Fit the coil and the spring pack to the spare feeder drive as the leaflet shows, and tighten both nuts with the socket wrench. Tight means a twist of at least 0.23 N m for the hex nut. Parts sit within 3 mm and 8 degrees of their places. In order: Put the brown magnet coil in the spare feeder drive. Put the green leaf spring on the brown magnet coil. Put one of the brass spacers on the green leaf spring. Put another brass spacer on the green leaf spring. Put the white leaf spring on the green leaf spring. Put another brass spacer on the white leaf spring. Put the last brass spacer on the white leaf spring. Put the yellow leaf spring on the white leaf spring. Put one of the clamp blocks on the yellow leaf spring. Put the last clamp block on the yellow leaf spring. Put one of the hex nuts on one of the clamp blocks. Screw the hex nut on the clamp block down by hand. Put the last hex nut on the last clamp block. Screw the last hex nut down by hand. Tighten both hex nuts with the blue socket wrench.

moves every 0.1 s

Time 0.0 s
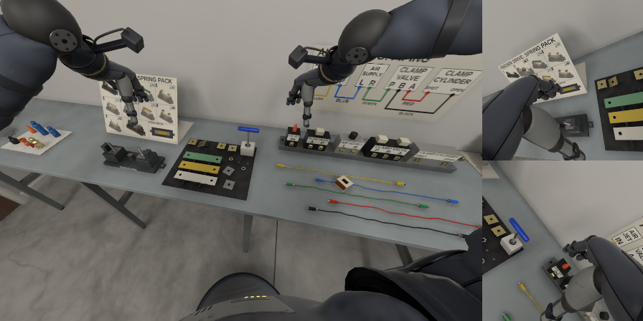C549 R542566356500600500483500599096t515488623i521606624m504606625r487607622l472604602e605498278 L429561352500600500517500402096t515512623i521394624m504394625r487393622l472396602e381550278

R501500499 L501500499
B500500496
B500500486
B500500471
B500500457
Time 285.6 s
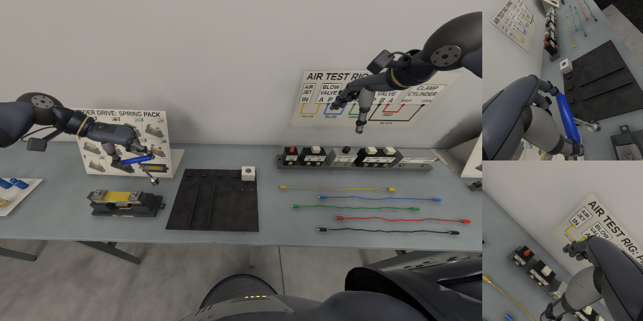C549 R575566350500600500483500599096t515488623i521606624m504606625r487607622l472604602e629522262 L418597338509600503403510478058t517503625i515405626m507455563r490457556l478458551e368544259

L553505512501494497500e509496518
L553505512501495497500e511498521
L552506512501495497500t499457497e512497521
L552506511501494497500e515496524
L552505511501494498500e517496525
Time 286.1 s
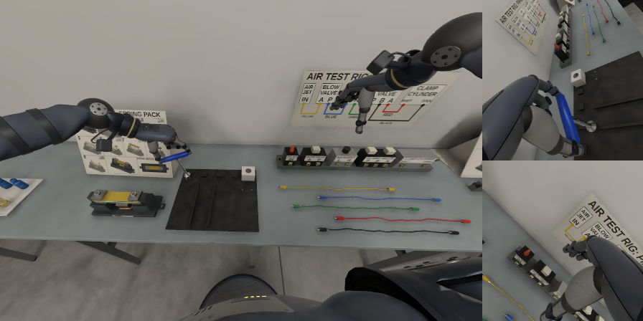C549 R575566350500600500483500599096t515488623i521606624m504606625r487607622l472604602e629522261 L447600344513599504406514469058t515503625i515404625m507455563r490457556l478458551e374542270

L552505512501495498500e520496527
L552506512501495498500e523495528
L552506512502494497500e526492528
L552505512502494497500e530489528
L552505512501495498500e534488528
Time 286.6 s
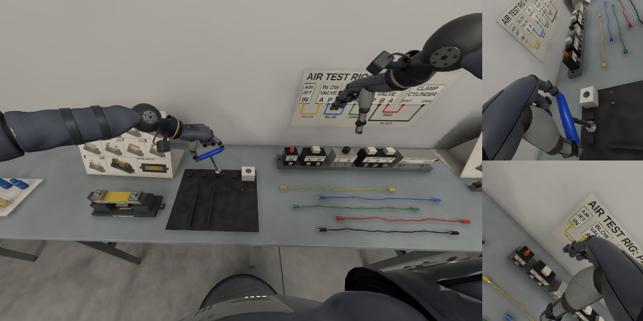C549 R575566350500600500483500599096t515488623i521606624m504606625r487607622l472604602e629522262 L475604351517598507410518460058t515503625i515404626m507455563r490457556l478458551e388538285

L552505512501495498500e539487528
L552505512501495498500
L549505512502495498500
L544504510502495498500
L530506507501496498500
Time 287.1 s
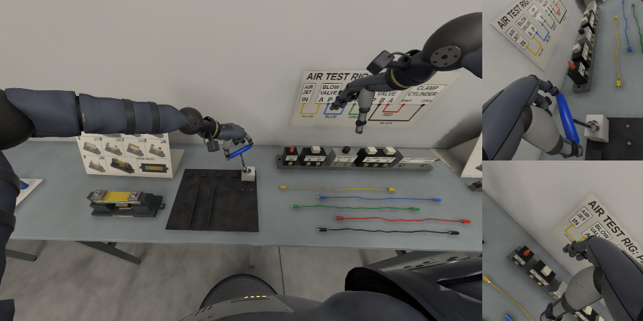C549 R575566350500600500483500599096t515488623i521606624m504606625r487607622l472604602e628522261 L500606356519598510415522452058t515503625i515404626m507455563r490457556l478458551e409532298

L516508504t503457497
L505505502
hold
hold
hold
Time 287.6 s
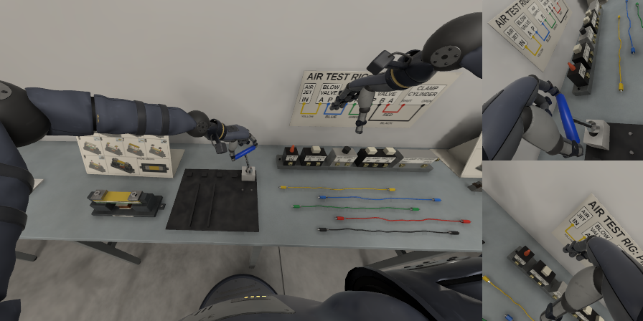C549 R575566350500600500483500599096t515488623i521606624m504606625r487607622l472604602e629522261 L503608357520597510416523452058t515503625i515405626m507455563r490457556l478458551e414533300

L498500503501499500500
L496500506
L497500505
hold
hold
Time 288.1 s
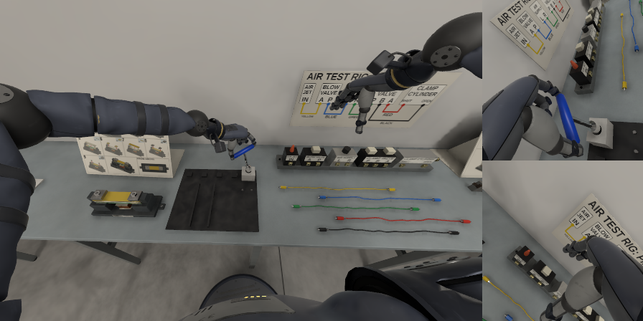C549 R575566350500600500483500599096t515488623i521606624m504606625r487607622l472604602e629522261 L502609359520597511416523451058t516503625i515405626m507455563r490457556l478458551e414534300

L500499499
hold
L500500499
L499501499
L499503499
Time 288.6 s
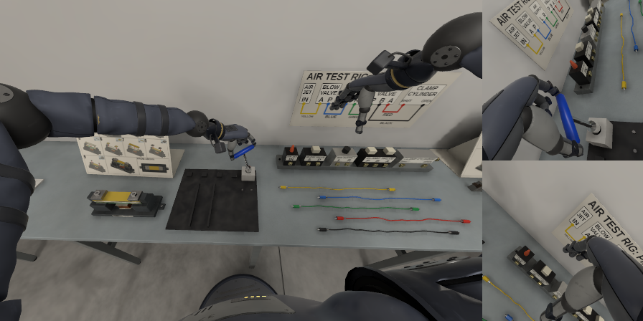C549 R575566350500600500483500599096t515488623i521606624m504606625r487607622l472604602e628522261 L502609359520597511416523451058t516503625i515405626m507455563r490457556l478458551e413534300

L500504500
L499502500
hold
L497499499
hold
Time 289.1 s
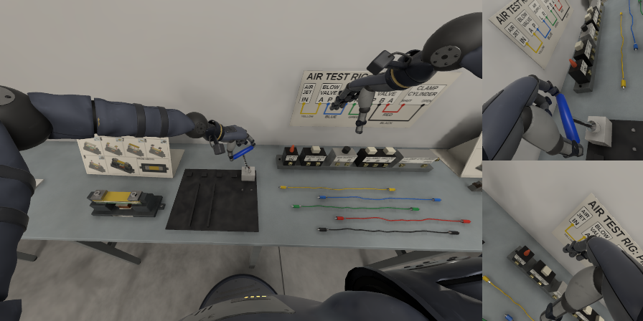C549 R575566350500600500483500599096t515488623i521606624m504606625r487607622l472604602e628522261 L501610359520597511416523451058t516503625i515404626m507455563r490457556l478458551e413535300

L498501500
L500502500
L502503501499500502500
L504504502498500503500
L506504503498500504500e514495504
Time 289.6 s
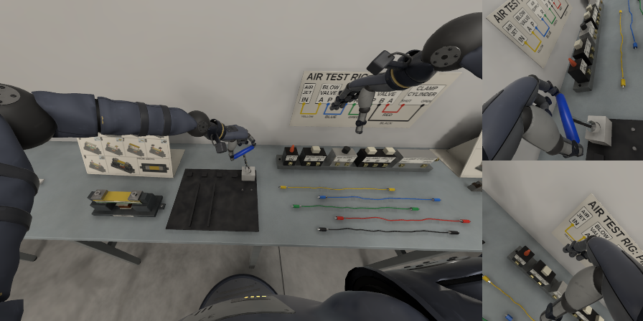C549 R575566350500600500483500599096t515488623i521606624m504606625r487607622l472604602e629522262 L502610360518598510416521451058t516503625i515404625m507455563r490457556l478458551e414534301

L506505503498500505500e515495504
L506506503497501505500e514498504
L506506504497500504500e513500504
L506507504497500504500
L505507503497500505500
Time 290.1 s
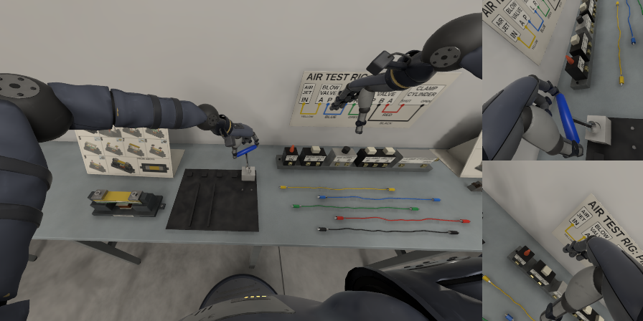C549 R575566350500600500483500599096t515488623i521606624m504606625r487607622l472604602e629522262 L505610361510599506414512450058t516503625i515405625m507455563r490457556l478458551e422532303

L506508503497500505500
L499500501500500499500
hold
hold
L499501499501500499500
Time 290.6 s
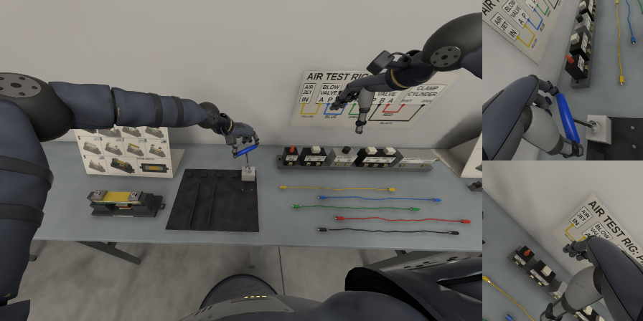C549 R575566350500600500483500599096t515488623i521606624m504606625r487607622l472604602e629522261 L505610361509599505414511450058t516503625i515405626m507455563r490457556l478458551e422532303

hold
L501501500
L500500501
L499499500500500498500
L497497498501500497500
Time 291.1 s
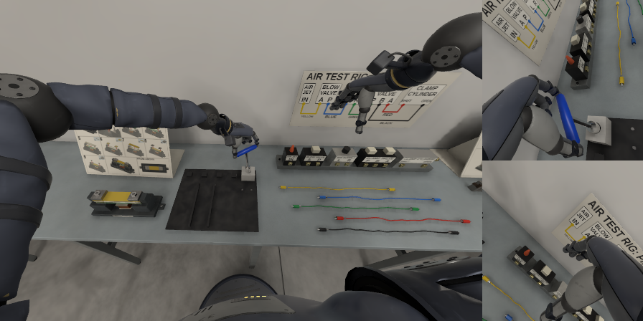C549 R575566350500600500483500599096t515488623i521606624m504606625r487607622l472604602e628522261 L505610361511599506414512450058t516503625i515405626m507455563r490457556l478458551e421532303

L494497496503500495500
L494497495504500494500
L494499495503500494500
L495499496502501495500
L497499498501501497500
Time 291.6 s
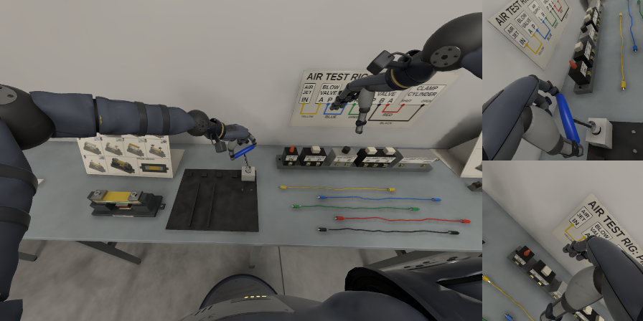C549 R575566350500600500483500599096t515488623i521606624m504606625r487607622l472604602e628522262 L502609359519598511416522451058t516503625i515405626m507455563r490457556l478458551e414534301

hold
hold
hold
L500500499
L500501499
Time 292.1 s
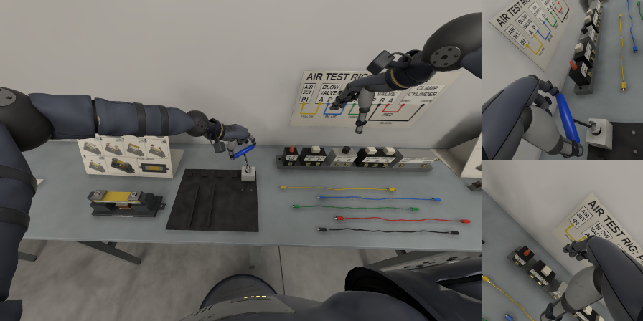C549 R575566350500600500483500599096t515488623i521606624m504606625r487607622l472604602e628522262 L502609359520597511416523452058t516503625i515405626m507455563r490457556l478458551e413535301

L500503499
L500504499
L500503499
L499501499
L498500500
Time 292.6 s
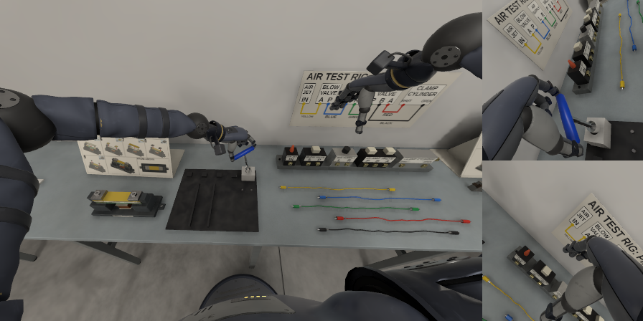C549 R575566350500600500483500599096t515488623i521606624m504606625r487607622l472604602e628522261 L502611359520597511416523452058t516503625i515405626m507455563r490457556l478458551e413536301

L497500500
L497500500
L499501500
L502501500500500502500
L504501501499500503500
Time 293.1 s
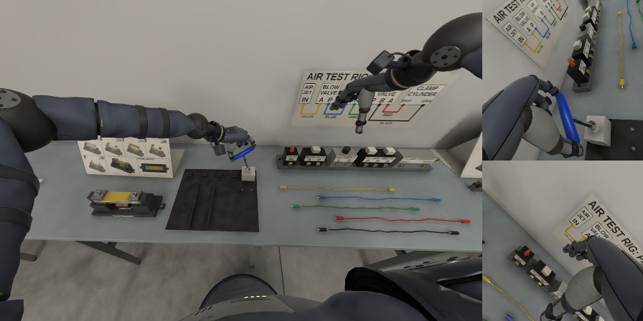C549 R575566350500600500483500599096t515488623i521606624m504606625r487607622l472604602e629522261 L502611359519598511415522452058t516503625i515405626m507455563r490457556l478458551e413536301

L505501503498500504500
L505501503497499504500
L505501503498500504500
L505501503498500505500
L506501502498500505500
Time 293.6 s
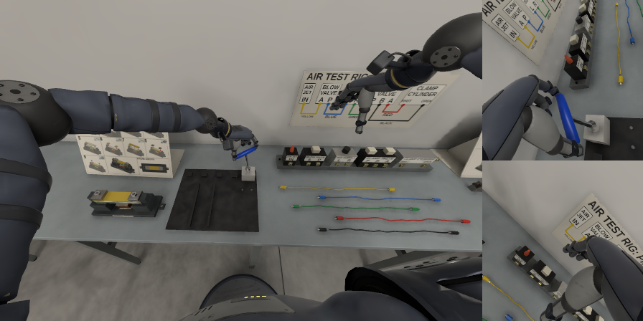C549 R575566350500600500483500599096t515488623i521606624m504606625r487607622l472604602e629522262 L504612361511599506414513450058t516503625i515404625m507455563r490457556l478458551e420534303

L506501502498500504500
L506501503498500504500
L505500503498500504500
L505500503498500504500
L505500503498500504500
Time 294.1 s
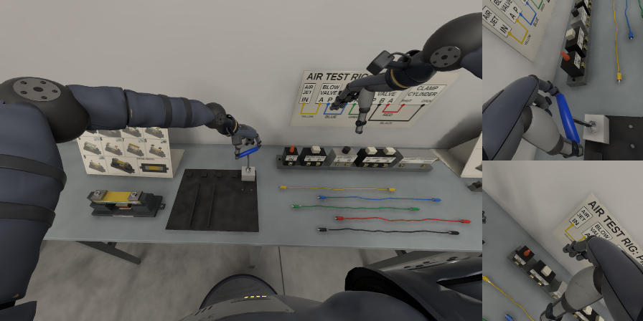C549 R575566350500600500483500599096t515488623i521606624m504606625r487607622l472604602e628522261 L507613362504600502413504450058t516503625i515405626m507455563r490457556l478458551e426534304

L504500501498500503500
hold
hold
L500499500t501457497
hold
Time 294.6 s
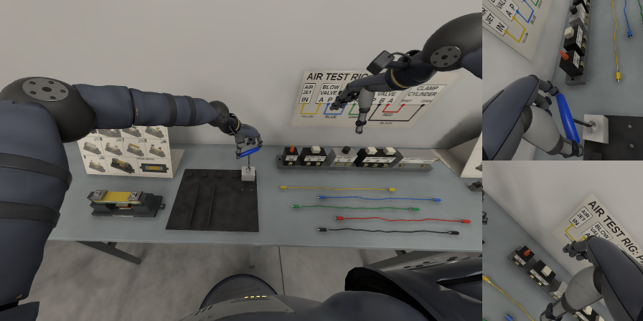C549 R575566350500600500483500599096t515488623i521606624m504606625r487607622l472604602e629522262 L508613362502600501413502450058t515503625i515405626m507455563r490457556l478458551e429534305

L500500500500501500500
L500501500500503500500
L499502500500505500500
L499502500500505500500
L500502500500505499500
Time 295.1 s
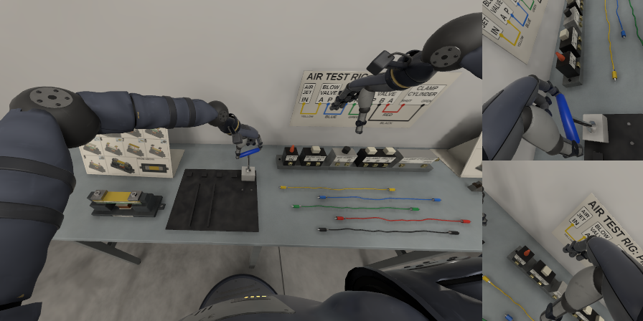C549 R575566350500600500483500599096t515488623i521606624m504606625r487607622l472604602e628522261 L508614362502600501411502455058t515503625i515405626m507455563r490457556l478458551e427538305

L500502500500506499500
L500503499500506500500
L500504499500505500500
L500505500500505500500
L500506500500506500500
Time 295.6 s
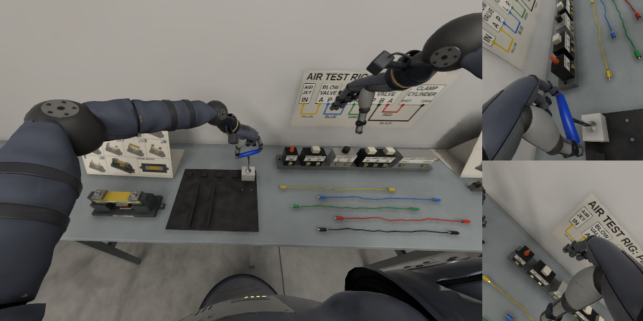C549 R575566350500600500483500599096t515488623i521606624m504606625r487607622l472604602e628522262 L508615362502600501406502466058t515503625i515405625m507455563r490457556l478458551e426543306

L500504500500506500500
L499502500500505500500
L500502499500505500500
L500502499500506500500
L500502500501506500500
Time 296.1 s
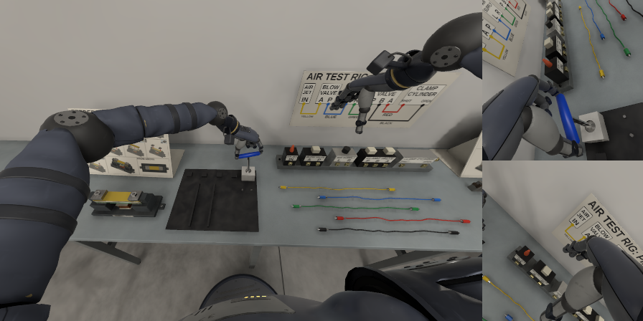C549 R575566350500600500483500599096t515488623i521606624m504606625r487607622l472604602e628522262 L508617362502600500403502476058t515503625i515405626m507455563r490457556l478458551e427548307

L500502501500505500500
L500503500500505500500
L500502499500505500500
L500502499500505500500
L500502500500506500500
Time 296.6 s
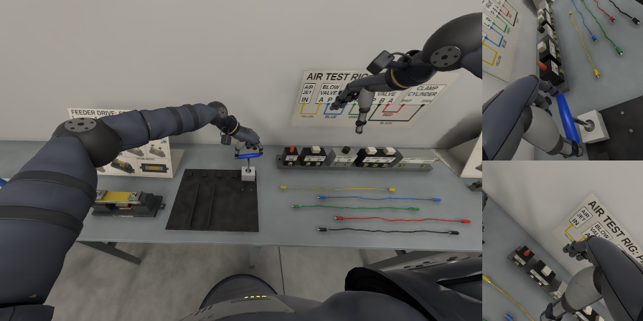C549 R575566350500600500483500599096t515488623i521606624m504606625r487607622l472604602e628522262 L508619362502600500401502486058t515503625i515405626m507455563r490457556l478458551e428552307

L500502500500506500500
L500502500500505500500
L500503500500505500500
L500502500500506500500
L500502500500505500500
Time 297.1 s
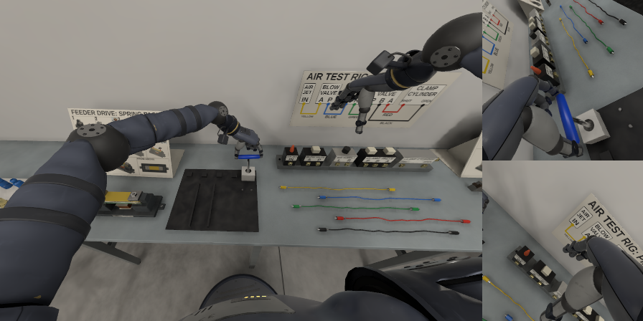C549 R575566350500600500483500599096t515488623i521606624m504606625r487607622l472604602e628522261 L508620362502600500400502496058t515503625i515405626m507455563r490457556l478458551e431556307

L500502499500504500500
L500501499500503500500
hold
L500499500
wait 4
L499499501
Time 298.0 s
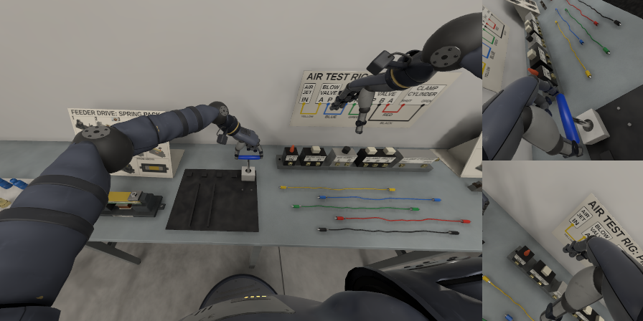C549 R575566350500600500483500599096t515488623i521606624m504606625r487607622l472604602e628522261 L508621362502600500400502499058t515503625i515405626m507455563r490457556l478458551e432557308

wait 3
L500500499t501474501i502527501
Lt500496501i500504501
Lt500501500i500499500
Lt500502500i499498500
Lt500502500i500497500
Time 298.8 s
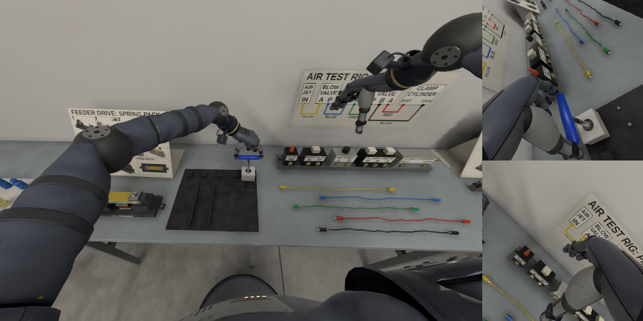C549 R575566350500600500483500599096t515488623i521606624m504606625r487607622l472604602e628522262 L508621362502600500400502499063t515506624i515401625m507455563r490457556l478458551e432557308

Lt500505499i500495499m500501502r500501501l500501501
Lt500506499i500493498m500501505r500500503
Li500495499m500502507r500501504l501502505
Lm500501507r500503505l501501503
Lm500500506r500502506l501501506
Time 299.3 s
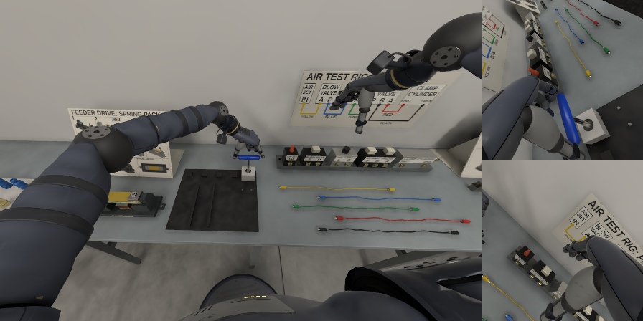C549 R575566350500600500483500599096t515488623i521606624m504606625r487607622l472604602e628522262 L508621363502600500400502499070t515512623i515396624m507457571r490460561l478460555e432557308

hold
Lr500499503l500501504
L500498500m500500501r500500502l500500502
L500492500l500500501
L500484499
